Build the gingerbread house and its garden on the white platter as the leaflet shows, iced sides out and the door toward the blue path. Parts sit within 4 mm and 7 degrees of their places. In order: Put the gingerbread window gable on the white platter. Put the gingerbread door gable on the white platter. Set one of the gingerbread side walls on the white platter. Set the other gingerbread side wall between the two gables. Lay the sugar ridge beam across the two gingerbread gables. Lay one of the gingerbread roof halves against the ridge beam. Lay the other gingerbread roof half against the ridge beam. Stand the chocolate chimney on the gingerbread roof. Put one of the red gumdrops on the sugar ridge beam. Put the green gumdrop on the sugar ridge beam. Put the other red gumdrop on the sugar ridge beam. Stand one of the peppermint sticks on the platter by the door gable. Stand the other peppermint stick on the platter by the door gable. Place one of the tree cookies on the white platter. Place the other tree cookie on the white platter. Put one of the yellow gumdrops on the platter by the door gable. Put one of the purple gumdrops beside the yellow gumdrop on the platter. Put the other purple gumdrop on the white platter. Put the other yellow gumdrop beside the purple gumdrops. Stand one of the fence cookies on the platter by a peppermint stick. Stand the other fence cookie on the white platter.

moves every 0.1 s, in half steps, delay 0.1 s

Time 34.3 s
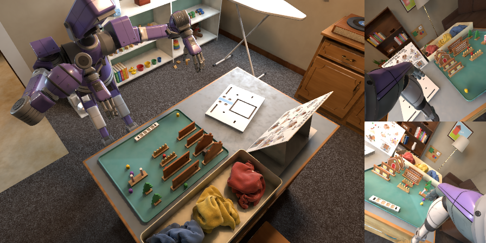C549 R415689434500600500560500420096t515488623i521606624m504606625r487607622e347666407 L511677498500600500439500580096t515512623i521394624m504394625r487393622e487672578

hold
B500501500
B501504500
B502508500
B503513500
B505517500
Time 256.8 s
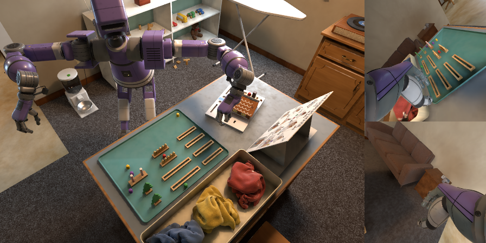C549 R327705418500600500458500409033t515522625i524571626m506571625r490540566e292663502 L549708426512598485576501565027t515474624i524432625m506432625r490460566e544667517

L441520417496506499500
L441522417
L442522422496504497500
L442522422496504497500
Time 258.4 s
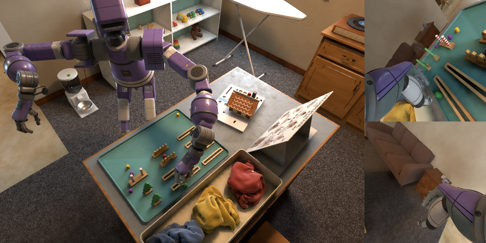C549 R327705418500600500458500409033t515522625i524571626m506571625r490540566e292662502 L503731365512597478583502556027t515474624i524432625m506432625r490460566e518668458

L498522498
hold
hold
hold
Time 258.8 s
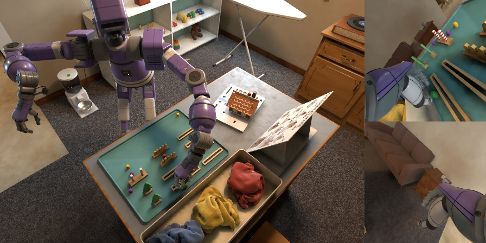C549 R327705418500600500458500409033t515522625i524571626m506571625r490540566e292662502 L502738364512597477583503556027t515474624i524432625m506432625r490460566e516672456

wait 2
L502506500500496500500
L502510498500490500500m500501500
L504518501502486500500
L504520501502484502500
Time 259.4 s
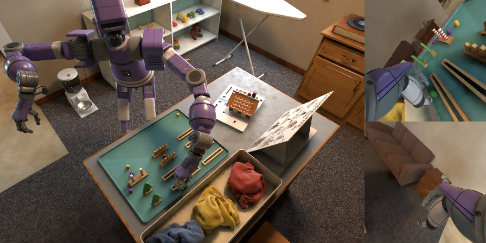C549 R327705418500600500458500409033t515522625i524571626m506571625r490540566e292662502 L502739364513597478581502559027t515474624i524432625m506432625r490460566e516672457

L504524501502488502500
L502520498500494500500
L500514498
L500508500
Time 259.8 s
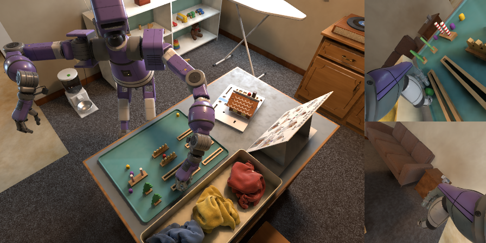C549 R327705418500600500458500409033t515522625i524571626m506571625r490540566e292662502 L503743364514597480576503565027t515474624i524432625m506432625r490460566e516673457

hold
Lm500499500
L500504500
hold
Lm500499501
Lt500497500i500502500m500501501
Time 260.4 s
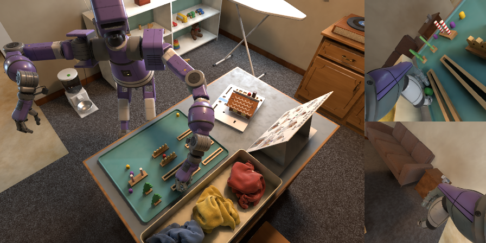C549 R327705418500600500458500409033t515522625i524571626m506571625r490540566e292662502 L503744364514597479576503565027t515474624i524432625m506433624r490460566e516673457

Lt500495500i500505500m500503501
Lt500495500m500504500
Lt500495500i500505500m500505500
Lt500496500i500505500m500505500
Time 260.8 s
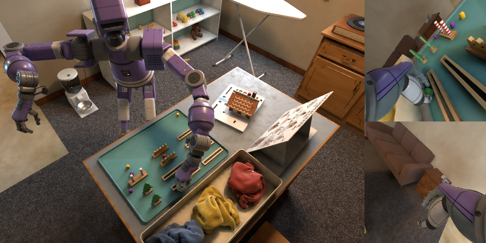C549 R327705418500600500458500409033t515522625i524571626m506571625r490540566e292662502 L503744364514597479576503565019t515469624i524437625m506435625r490460566e516673457

Lt500496500i500505500m500504500
Lt500498500i499501500m500505500
Lt500501500m500505500
Lm500505500
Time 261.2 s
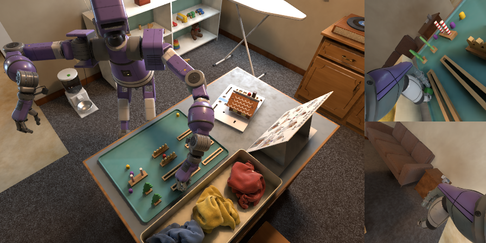C549 R327705418500600500458500409033t515522625i524571626m506571625r490540566e292662502 L503744364514597479576503565013t515467625i524439626m506439625r490460566e516673457

Lm500505500
Lm500505500
Lt500496499i500501500m500501500
Lt501491498i500503499m500501499r500500499
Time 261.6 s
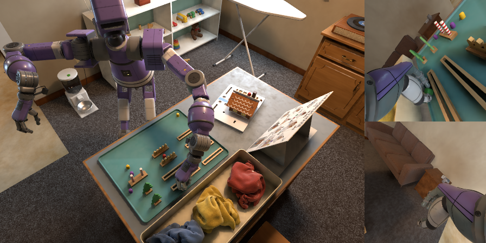C549 R327705418500600500458500409033t515522625i524571626m506571625r490540566e292662502 L503744364514597479576503565013t515469625i523439625m506443626r490460566e516673457

Lt501487497i500505499m500503498r500500497
L504504503t501489497i499505498m500504498
L501504504i499506498m499505498r500500497
Lm499506498r500500497
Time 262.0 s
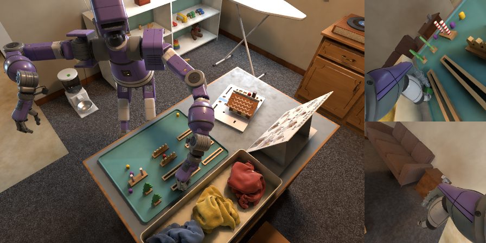C549 R327705418500600500458500409033t515522625i524571626m506571625r490540566e292662502 L503744364514597479576503565010t515466624i524439625m507442625r490459563e516673457

L500502502
L500502502m500505498r500500497
hold
Lm500504498r500499497
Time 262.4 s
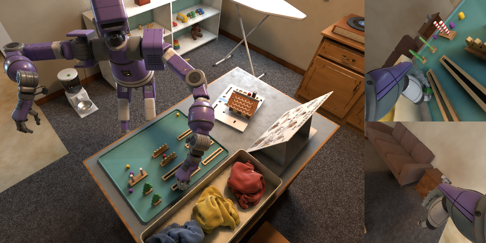C549 R327705418500600500458500409033t515522625i524571626m506571625r490540566e292662502 L503744364514597480576503565009t515466624i524440625m506444625r490459560e516673457

hold
hold
Lr500499498
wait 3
L500496500
L500490502
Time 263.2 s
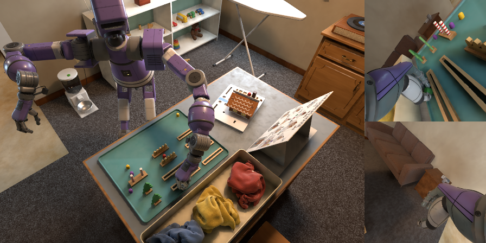C549 R327705418500600500458500409033t515522625i524571626m506571625r490540566e292662502 L503744364514597480576503565009t515466624i524440625m506444625r490458556e516673457

L502476502
L501462504
L500446510
L503436519
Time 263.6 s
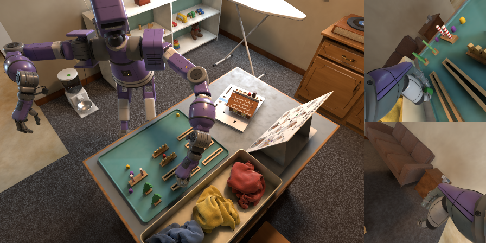C549 R327705418500600500458500409033t515522625i524571626m506571625r490540566e292662502 L503738365514597480576502565009t515466624i524440625m506444625r490458556e518670458

L512432536502498498500
L520432552
L529446570
L535464581502498498500
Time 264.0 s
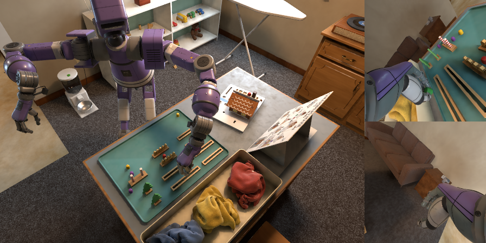C549 R327705418500600500458500409033t515522625i524571626m506571625r490540566e292662502 L506723374515597480575502566009t515466624i524440625m506444625r490458556e526659466

L541474586
L541474586502498498500
L539476583502498498500
L541476586502498498500
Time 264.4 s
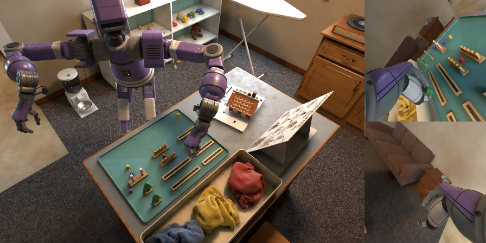C549 R327705418500600500458500409033t515522625i524571626m506571625r490540566e292662502 L514717392517597481574500567009t515466624i524440625m506444625r490458556e537656484

L543478586502498498500
L544476588502498498500
L542476588503498496500
L541476584
